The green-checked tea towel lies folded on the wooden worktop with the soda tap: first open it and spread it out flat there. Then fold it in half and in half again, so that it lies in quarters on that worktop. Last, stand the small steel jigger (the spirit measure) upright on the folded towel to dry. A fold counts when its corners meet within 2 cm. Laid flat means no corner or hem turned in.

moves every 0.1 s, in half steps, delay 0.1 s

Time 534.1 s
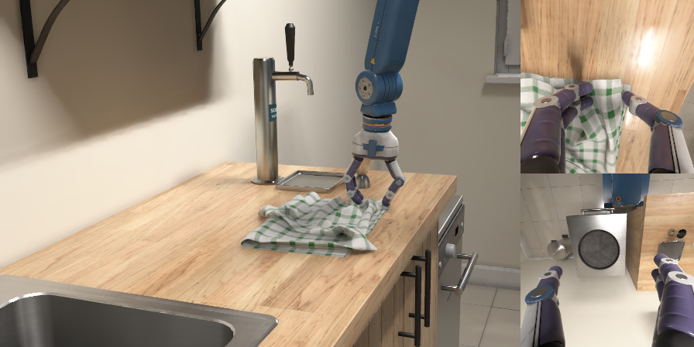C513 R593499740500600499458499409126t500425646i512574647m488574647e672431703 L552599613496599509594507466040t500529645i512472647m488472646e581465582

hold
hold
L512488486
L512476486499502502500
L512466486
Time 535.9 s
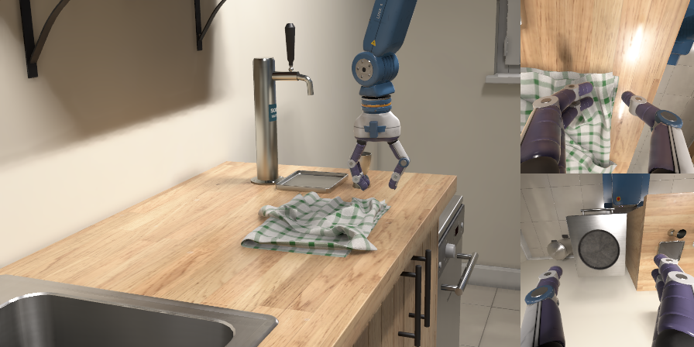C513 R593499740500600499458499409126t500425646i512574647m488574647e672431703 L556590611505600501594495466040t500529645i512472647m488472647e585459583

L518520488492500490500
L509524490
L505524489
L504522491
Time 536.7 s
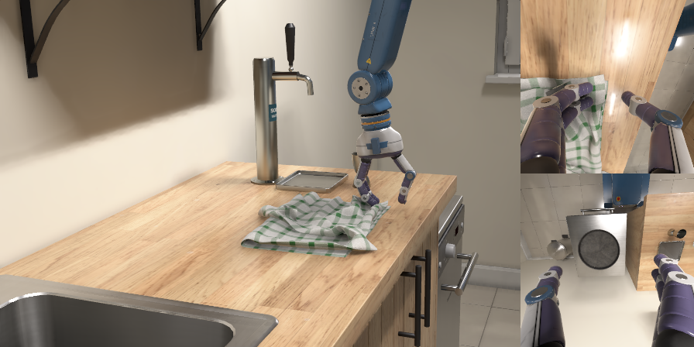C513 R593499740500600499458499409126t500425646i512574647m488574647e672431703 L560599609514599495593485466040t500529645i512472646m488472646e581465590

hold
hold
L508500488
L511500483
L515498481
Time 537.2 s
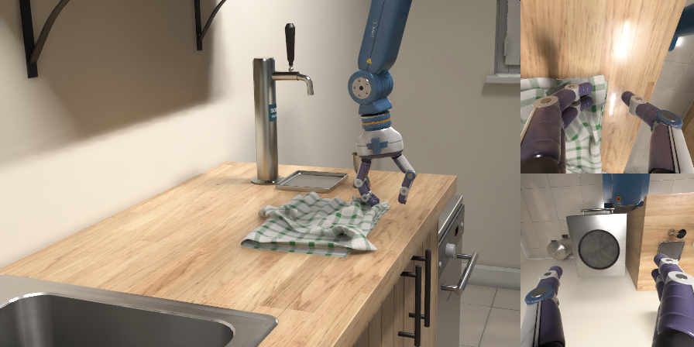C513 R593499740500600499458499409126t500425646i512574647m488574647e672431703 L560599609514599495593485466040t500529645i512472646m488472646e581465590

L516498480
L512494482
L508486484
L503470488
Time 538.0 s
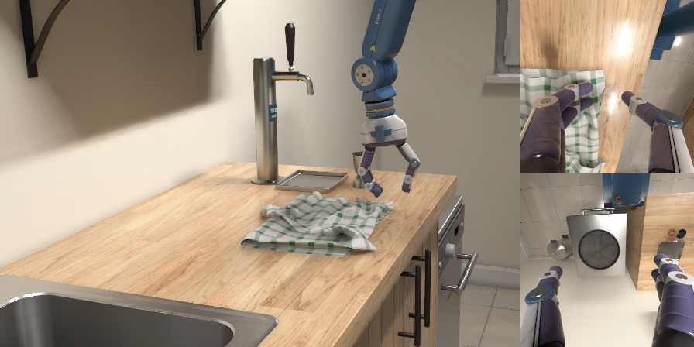C513 R593499740500600499458499409126t500425646i512574647m488574647e672431703 L561591607514599495593485466040t500529645i512472647m488472647e585460583

hold
hold
hold
hold
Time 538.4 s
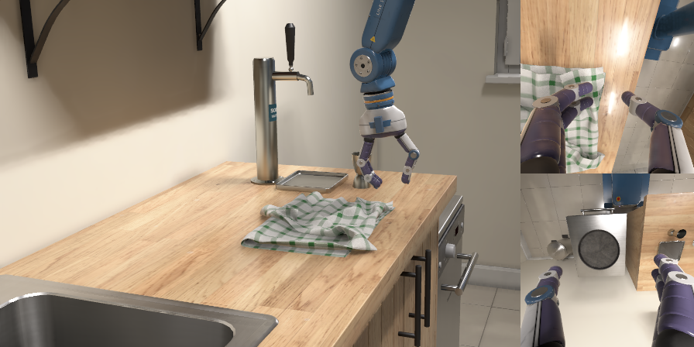C513 R593499740500600499458499409126t500425646i512574647m488574647e672431703 L561588607515599495593485467040t500529645i512472647m488472647e586458581

hold
L485492483499496504500
L464486475500492507500
L445480470502490508500
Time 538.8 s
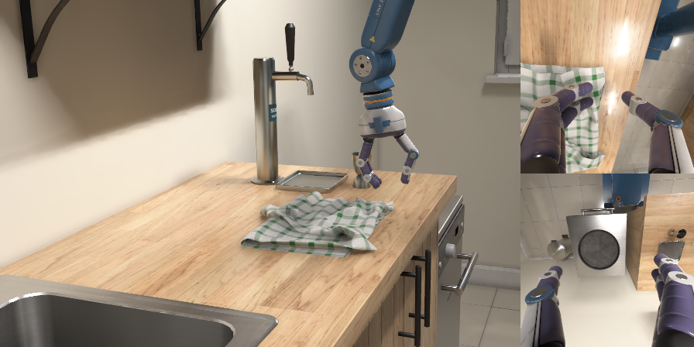C513 R593499740500600499458499409126t500425646i512574647m488574647e672431703 L559587606514599495593486467040t500529645i512472647m488472647e586458580

L434476465503488509500
L430476465502486511500
L430476465502486511500
L431476466502486511500
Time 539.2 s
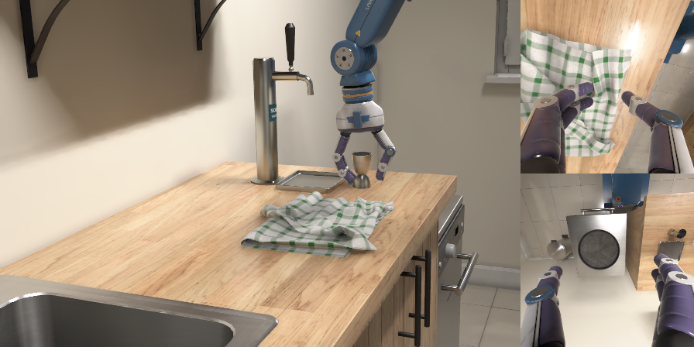C513 R593499740500600499458499409126t500425646i512574647m488574647e672431703 L545583601508600499597492475040t500529645i512472647m488472647e586460571

L431474466501486513500
L433476467501486513500
L433476467502486511500
L442478468502488511500
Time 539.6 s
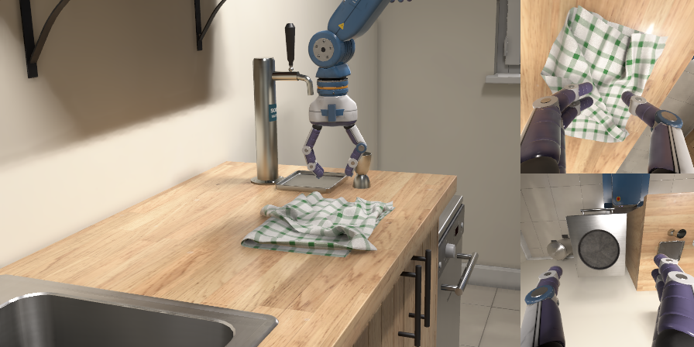C513 R593499740500600499458499409126t500425646i512574647m488574647e672431703 L529579596500600502599501485040t500529645i512472647m488472647e586463566

L457482474502490508500
L478488483
L497494491499496502500
hold
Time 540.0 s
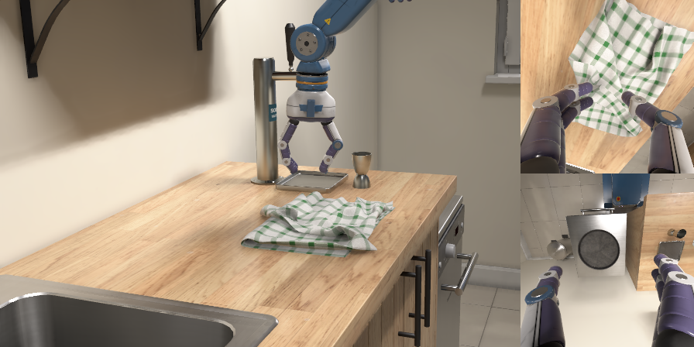C513 R593499740500600499458499409126t500425646i512574647m488574647e672431703 L518576592494600504599506491040t500529645i512472647m488472647e585465565

hold
L497510493498504499500
L486524493497510498500
L474538492496516495500
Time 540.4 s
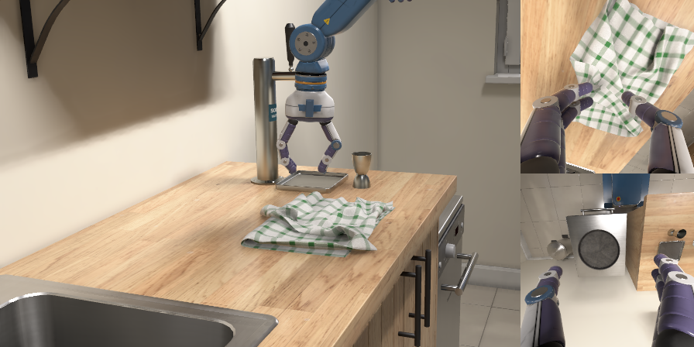C513 R594499740500600499458499409126t500425646i512574647m488574647e672431703 L517576592494600503599506491040t500529645i512472647m488472647e584465567

L468542493494518494500
L472538495496518495500
L479530495498514496500
L492514494498508499500
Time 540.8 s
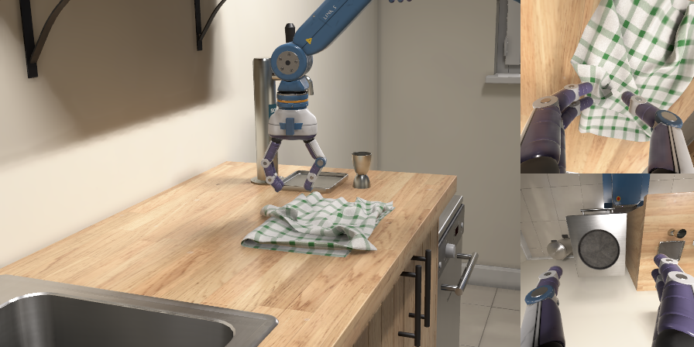C513 R593499740500600499458499409126t500425646i512574647m488574647e672431703 L510585592499600501598501478040t500529645i512472647m488472647e577474576

hold
hold
hold
L506496494497482505500t500495500i500505500m500505500
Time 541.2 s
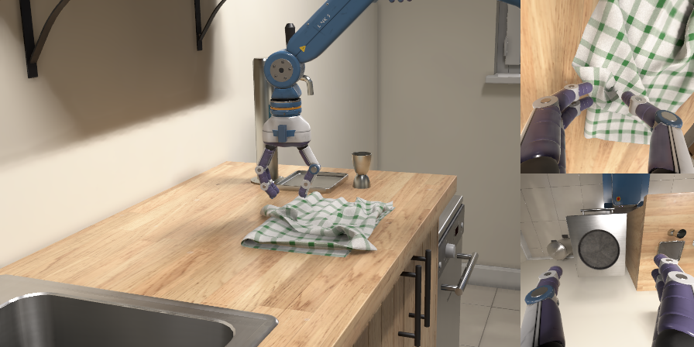C513 R593499740500600499458499409126t500425646i512574647m488574647e672431703 L508587592500600501597500474040t500529645i512472647m488472647e576477578

L506496499496466509500
L507494504494452513500t500498500i500501500m500501500
L508492506493444517500t500495499i500504499m500504499
L509492508492440519500t500500501i500501500m500501500
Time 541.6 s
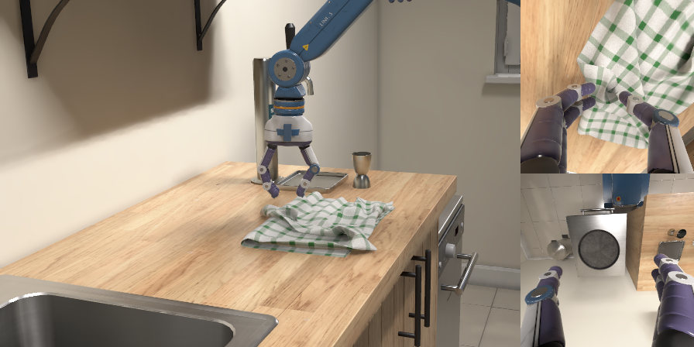C513 R593499740500600499458499409126t500425646i512574647m488574647e672431703 L508587593495600498600505494033t500525645i512475647m488476647e576475578

L507494507493440517500t500495499i500504499m500504499
L506494509493438517500t500491497i500507498m500507498
L506494509495440518500t500501500i500500501m500500501
L506494509494440520500i500498501m500498501
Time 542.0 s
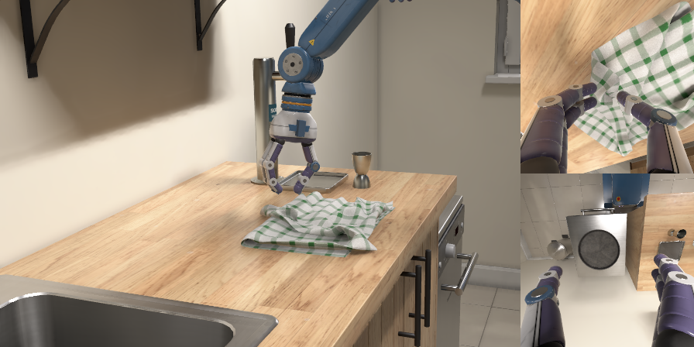C513 R593499740500600499458499409126t500425646i512574647m488574647e672431703 L508586596485598489592518535024t500520644i512479646m488479646e578472583

L507496507493442517500
L508502506494450516500
L508508503497462512500
L506516499498478506500
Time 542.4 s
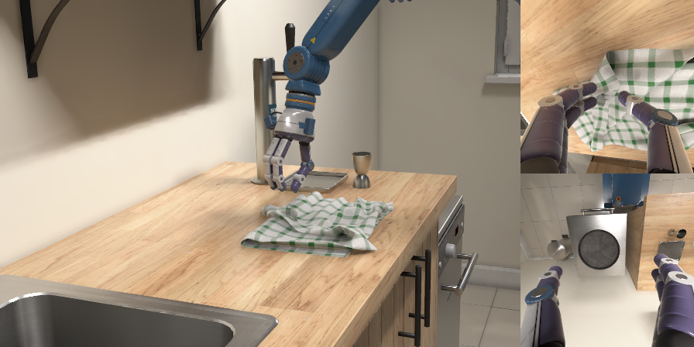C513 R593499740500600499458499409126t500425646i512574647m488574647e672431703 L508586599479595478568530567030t500524645i512477646m488478646e578471590

L503522495
L504528493
L507526493499500502500
L506522494
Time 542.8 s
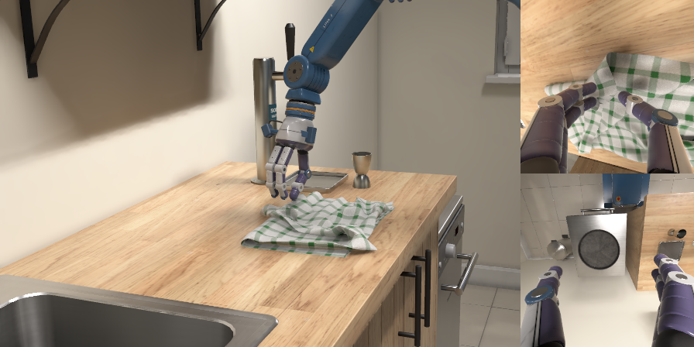C513 R593499740500600499458499409126t500425646i512574647m488574647e672431703 L508591599480595475561532573030t500524645i512477647m488477646e576475594

L506516494
L506510494
hold
hold
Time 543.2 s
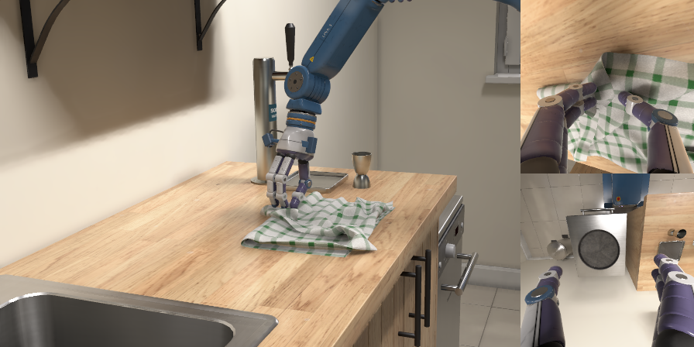C513 R593499740500600499458499409126t500425646i512574647m488574647e672431703 L508596599479595475561532573030t500524645i512477647m488477646e575478595

L507496493
hold
L504500493501498498500
L503504492502498497500
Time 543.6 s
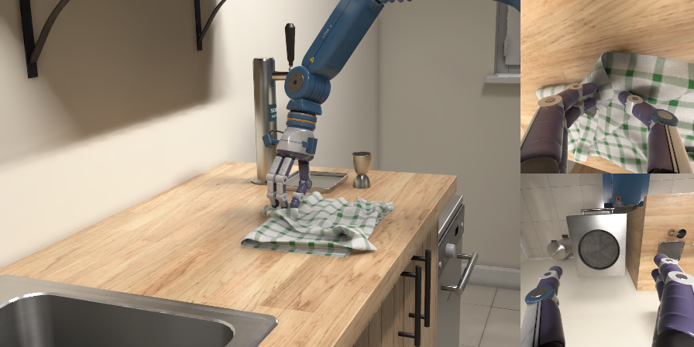C513 R593499740500600499458499409126t500425646i512574647m488574647e672431703 L508596599479595476561532573030t500524645i512477647m488477646e575478595

L501506491505500496500
L501504491505500496500
L503502492
hold
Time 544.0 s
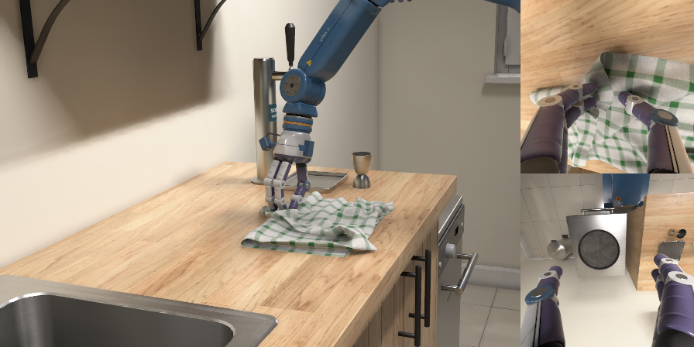C513 R593499740500600499458499409126t500425646i512574647m488574647e672431703 L507597599482596479562527574030t500524645i512477647m488477646e574480593

hold
hold
L506500492508500491500t500495500i500505500m500505500
L504502491518500483500
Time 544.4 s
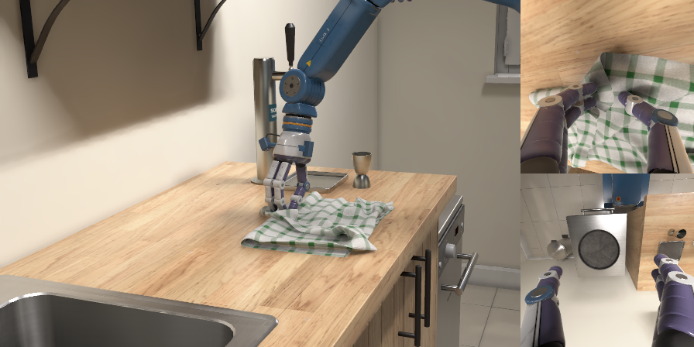C513 R593499740500600499458499409126t500425646i512574647m488574647e672431703 L507598599483596479562527574030t500524645i512477647m488477646e574480593

L501502488521500483500i500505500
L502500487516498487500t500495500i500505500m500505500
L501500488510498492500i500504500m500504500
L502500489t500495500i500504500m500504500
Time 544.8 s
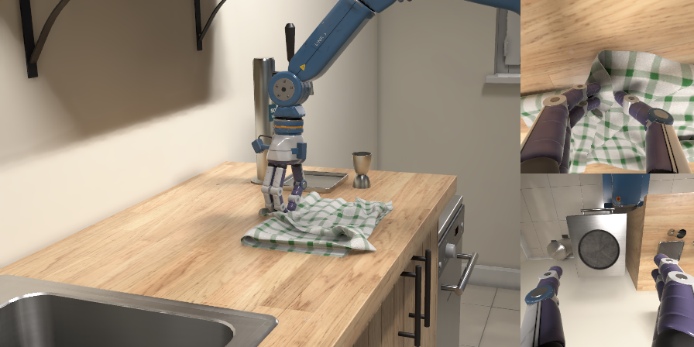C513 R593499740500600499458499409126t500425646i512574647m488574647e672431703 L507598598494600493564509577018t500518645i512484646m488484646e573483588

L502498489497500501500t500495500i500504500m500504500
L501498488495500504500t500495500i500504500m500504500
L501498488495500504500t500495500i500504500m500504500
L502496489495498504500t500495500i500504500m500504500
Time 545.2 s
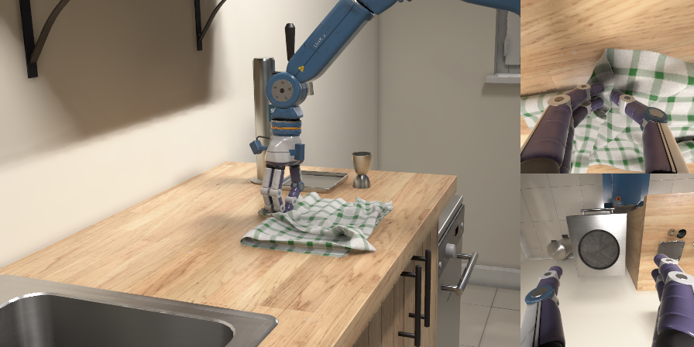C513 R593499740500600499458499409126t500425646i512574647m488574647e672431703 L506599597493599492564510576008t500513645i512488646m488488646e573484588

L503496488495498504500t500495500i500504500m500504500
L503496488495500504500t500495500i500504500m500504500
L502498489t500495500i500505500m500504500
L502498489t500494500i500505500m500505500
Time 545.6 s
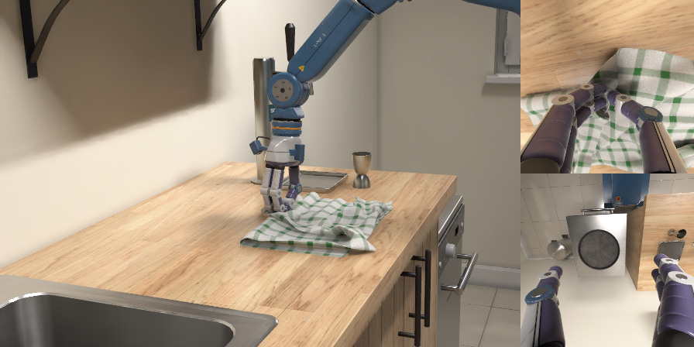C513 R593499740500600499458499409126t500425646i512574647m488574647e672431703 L505599596491599490564513576000t500508646i512492647m488492646e573484588

Lt500493499i500506500m500505500
Lt500498499i500507499m500506500
Lt500495498i500504498m500503499
Lt500488495i500509496m500507497
Lt500482492i500512494m500511494
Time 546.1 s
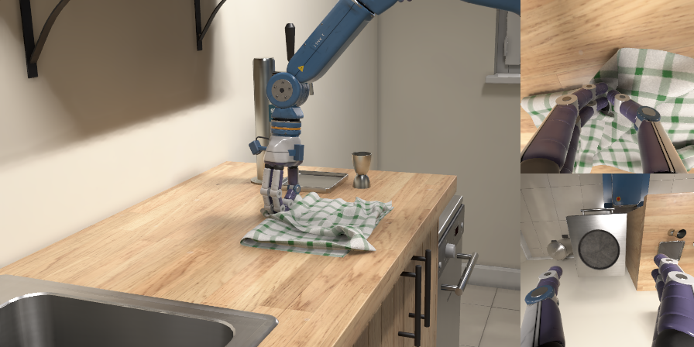C513 R593499740500600499458499409126t500425646i512574647m488574647e672431703 L505599596491599490564514576000t500508647i512493648m488495648e573484588

Lt500480490i500515493m500514493
hold
Li500516493
L506496494
L509488494
L512478493
L513470495
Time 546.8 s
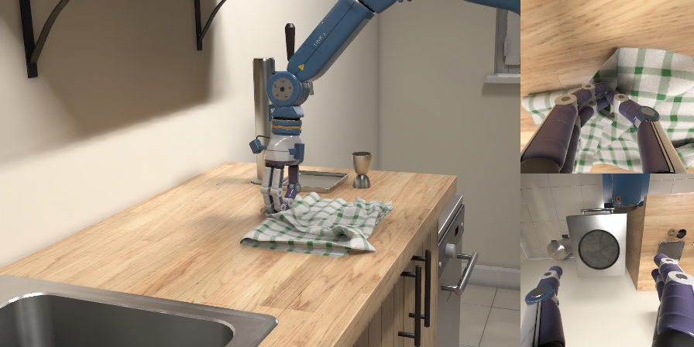C513 R593499740500600499458499409126t500425646i512574647m488574647e672431703 L505598596491599490564514576000t500507647i512492648m488495647e573484588

L515466496
L515470496m500512494
L513474495
Lm500509495
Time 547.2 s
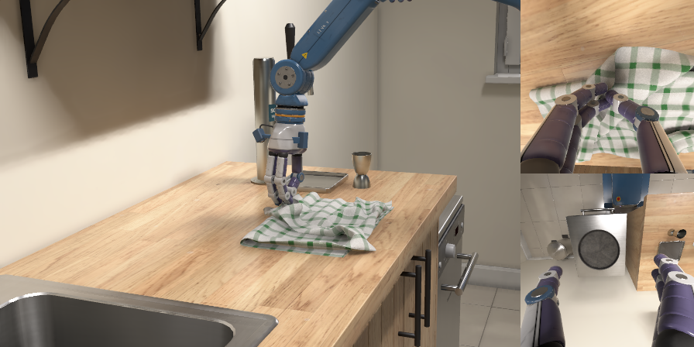C513 R594499740500600499458499409126t500425646i512574647m488574647e672431703 L507592596491599490564514576000t500506647i512492648m488499646e575478586

L507492493
hold
hold
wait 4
L504496491500508500500t500483491i500515493m500508496
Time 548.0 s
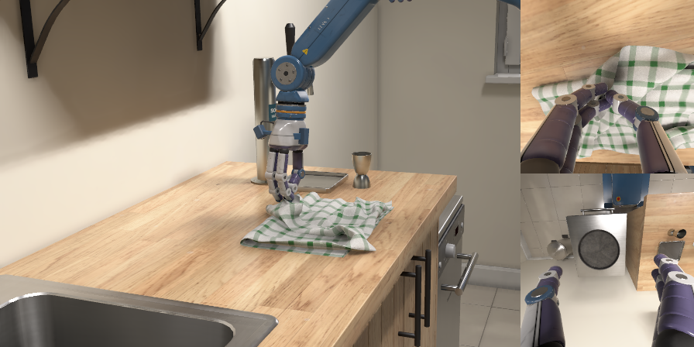C513 R593499740500600499458499409126t500425646i512574647m488574647e672431703 L507591596491599490564514576000t500506647i512492648m488499645e575477585

L505494489499516497500t500493495i500506496m500499499
L507490486501524496500t500510498i500491498m500484501
L506490484501530496500t500518499i500483499m500482501
L506490484502534497500t500522500i500480500m500478502
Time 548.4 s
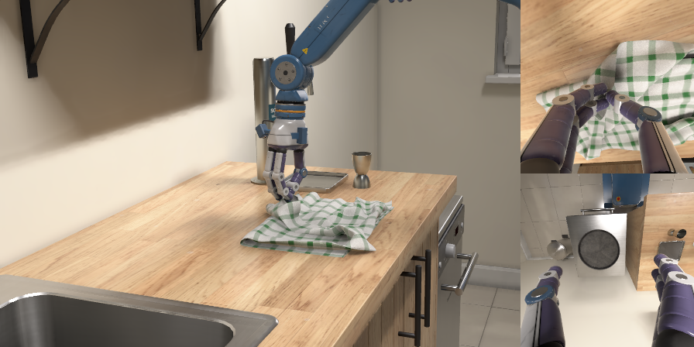C513 R593499740500600499458499409126t500425646i512574647m488574647e672431703 L507590595492599492574511566001t500509645i512490646m488493645e575477584

L506490484503534495500i500486501m500484501
L506490484502532494500t500507500i500494500m500491500
L506492484502532494500i500499500m500496500
L506492484502534494500
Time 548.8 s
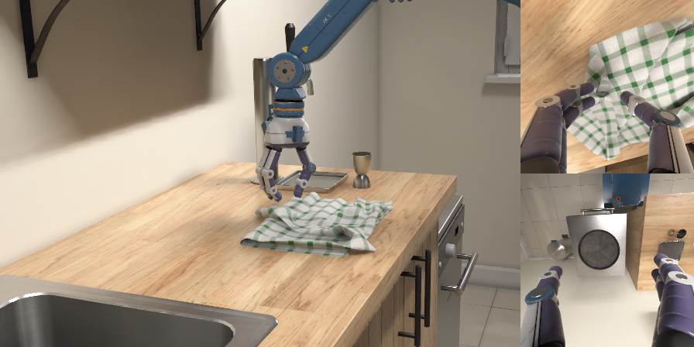C513 R593499740500600499458499409126t500425646i512574647m488574647e672431703 L507589594494600496588507546037t500528645i512474647m488475647e576477581

L507490483502534494500
L507490483501532496500
L506490484501532496500
L506492487501528496500
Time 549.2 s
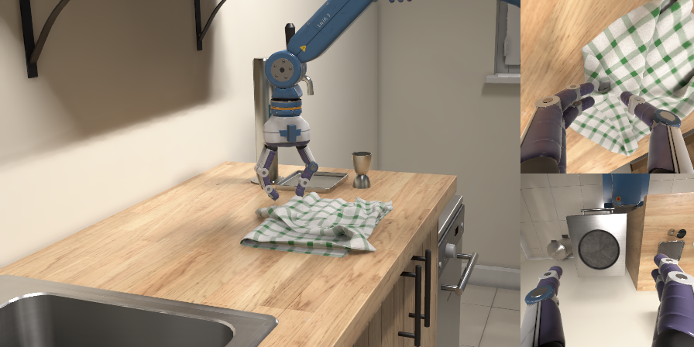C513 R593499740500600499458499409126t500425646i512574647m488574647e672431703 L507587592497600499597503522037t500528645i512474647m488474647e576477578

L506494487501522496500
hold
L506496492500502500500
hold
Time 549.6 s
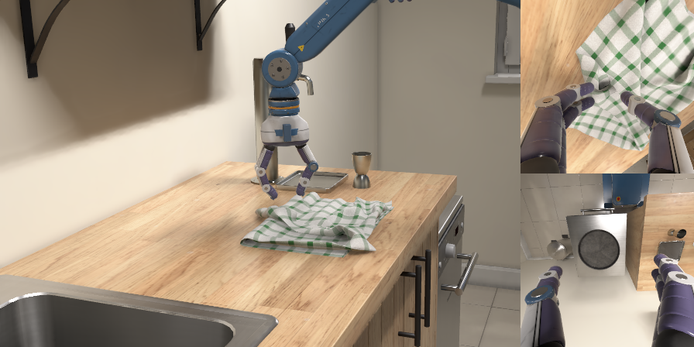C513 R593499740500600499458499409126t500425646i512574647m488574647e672431703 L507587591500600500600500509037t500528645i512474647m488474647e575478578

hold
L507496490500508500500t500495500i500504500m500504500
L506498487499518502500t500494499i500505499m500504499
L507500486499526502500t500496500i500504500m500503500
L508502484499532502500t500493498i500506499m500506499
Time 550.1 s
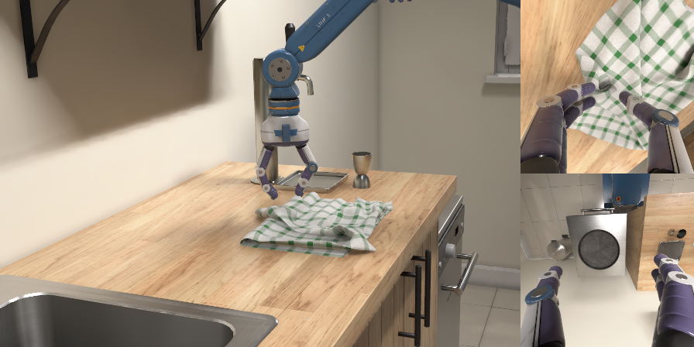C513 R593499740500600499458499409126t500425646i512574647m488574647e672431703 L507587590499600501600501502031t500524645i512476647m488476646e576478577

L507502483499534502500t500501500i500499500m500499500
L507502483497536501500t500501500i500499500m500500501
L507502483497536501500t500503501
L507502483499536502500
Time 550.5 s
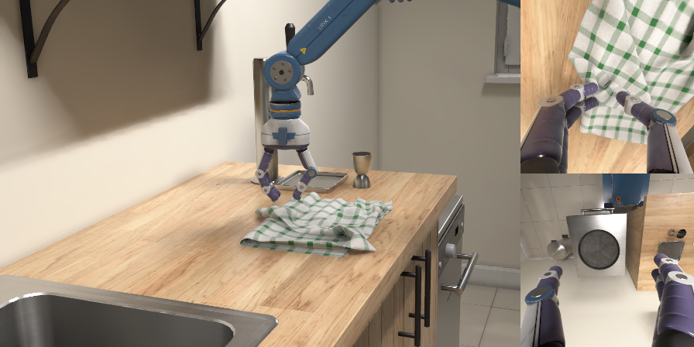C513 R593499740500600499458499409126t500425646i512574647m488574647e672431703 L507588588499600501597501477027t500522645i512478646m488478646e576478575

L507502483500534500500
L507500483500534500500
L507500483499528502500m500500499
L507500486499522502500
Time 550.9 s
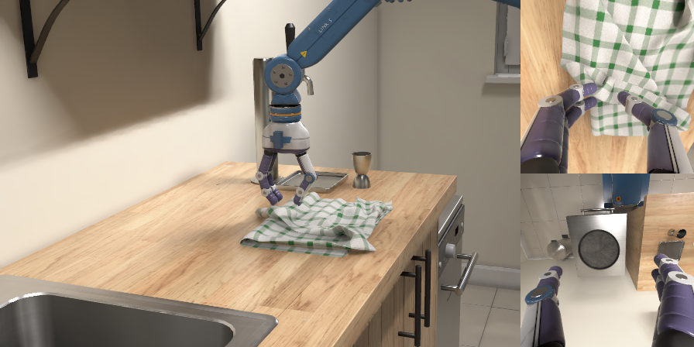C513 R593499740500600499458499409126t500425646i512574647m488574647e672431703 L507589586499600501588502452028t500523645i512478646m488478647e575479574

L507498490499512502500
hold
hold
hold
